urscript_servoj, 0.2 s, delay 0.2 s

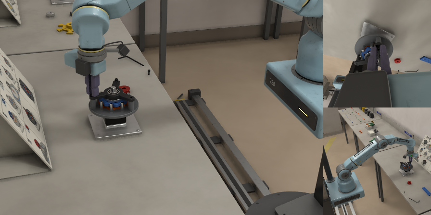R joints 0 58 8 59 -29 74 -49, 730 39 117, 0 0 -100, 59 -80 0, 7. Torso joints 531. Base. Camera 921 1213 743, -26 -83 -49, -96 29 2
servoj([0.0061, 1.0199, 0.1466, 1.0311, -0.5036, 1.2931, -0.8617])
rq_move(232)
set_torso([0.531])
set_base([0.000, 0.000, 0.0000])

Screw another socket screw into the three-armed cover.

servoj([-0.0539, 1.0187, 0.0168, 1.0246, -0.3809, 1.2913, -0.3312])
rq_move(241)
